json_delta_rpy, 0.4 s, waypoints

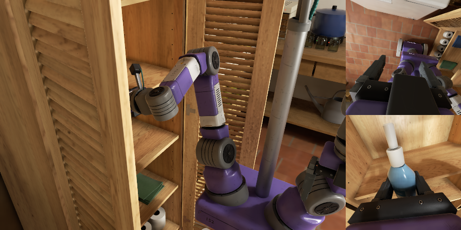R 255 -436 1200, -13 -96 -26, -99 13 0, 54. L 290 200 1164, 0 0 -100, 0 -100 0, 94. Camera 800 161 1610, -71 -48 -51, -56 83 0

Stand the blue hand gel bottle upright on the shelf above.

{"right": {"position": {"x": -7.3, "y": -76.6, "z": 35.0}, "rotation": {"roll": -0.4, "pitch": 0.0, "yaw": 0.9}, "grip": 0.47}, "left": {"position": {"x": -0.1, "y": -0.2, "z": 0.2}}}
